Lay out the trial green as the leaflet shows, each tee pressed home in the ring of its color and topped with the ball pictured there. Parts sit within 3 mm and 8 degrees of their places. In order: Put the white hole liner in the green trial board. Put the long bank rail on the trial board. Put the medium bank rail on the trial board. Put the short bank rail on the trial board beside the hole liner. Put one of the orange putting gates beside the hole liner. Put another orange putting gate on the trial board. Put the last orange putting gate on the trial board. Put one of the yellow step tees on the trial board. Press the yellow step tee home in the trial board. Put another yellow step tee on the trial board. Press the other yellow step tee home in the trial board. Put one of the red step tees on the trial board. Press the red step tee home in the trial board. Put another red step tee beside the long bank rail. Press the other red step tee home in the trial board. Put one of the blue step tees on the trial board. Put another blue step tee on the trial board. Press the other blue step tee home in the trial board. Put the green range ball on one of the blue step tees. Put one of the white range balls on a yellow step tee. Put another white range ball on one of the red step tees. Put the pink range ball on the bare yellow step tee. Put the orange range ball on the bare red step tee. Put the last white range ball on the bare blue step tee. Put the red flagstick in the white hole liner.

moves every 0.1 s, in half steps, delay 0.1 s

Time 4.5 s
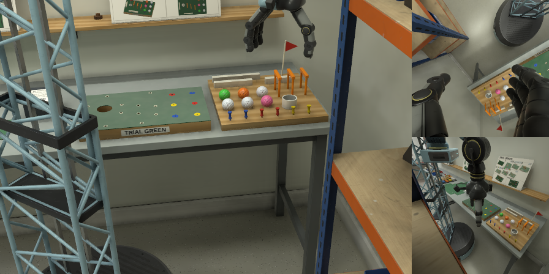C529 R547621590500600501413499549127t500423676i530573678m500573678r470573678e500450560

R523566591500492500500t500507500i500489500m500489500r500489500
R523568591500494500500t500507500i500489500m500489500r500489500
R523568593500494500500t500508499i500489500m500489500r500489500
R523566593500492498500t500508499i500489500m500489500r500489500
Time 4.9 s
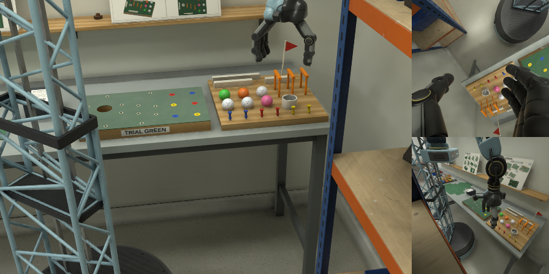C529 R552633607499600500411499545108t500429676i530561678m500561678r470561678e509460570

R523566593500492498500t500509500i500488500m500488500r500488500
R525566593500494498500t500509500i500495500m500495500r500495500
R525566593502494500500t500510500i500495500m500495500r500495500
R525566591502492500500t500511500i500496500m500496500r500496500
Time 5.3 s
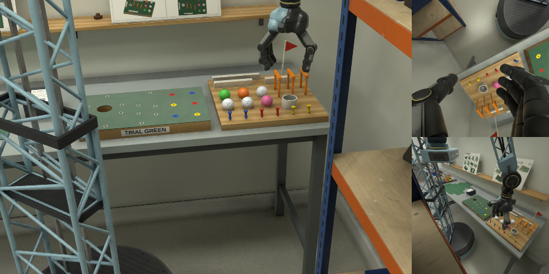C529 R557649628498600500408498540086t500440676i530550678m500550678r470550678e519479588

R525566591502492498500t500511500
R525566591500492498500t500502500i500497500m500497500r500497500
R525568593500490498500t500511499i500492499m500492499r500492499
R526570589502490500500t500502500i500499500m500499500r500499500
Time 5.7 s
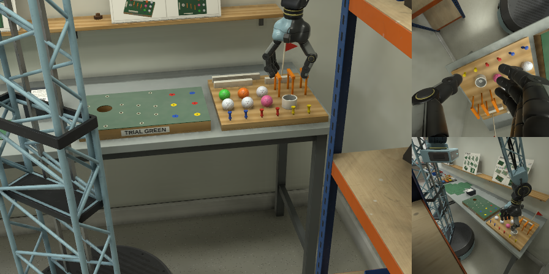C529 R563663648498600500406498534073t500449676i530545678m500545678r470545678e524496601

R524574583502492500500t500505500i500499500m500499500r500499500
R522574575t500499500i500504500m500504500r500504500
R514570556i500503500m500503500r500503500
R509564532
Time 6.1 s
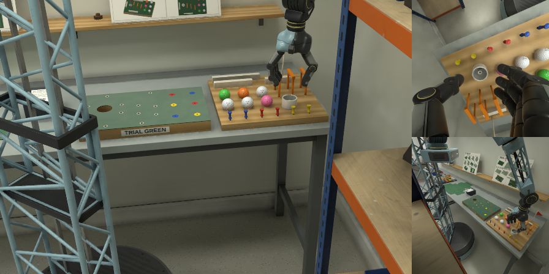C529 R567679663496600501405496531070t500452676i530546678m500546678r470546678e526516610

R504548510
R500534502
R500516500
hold
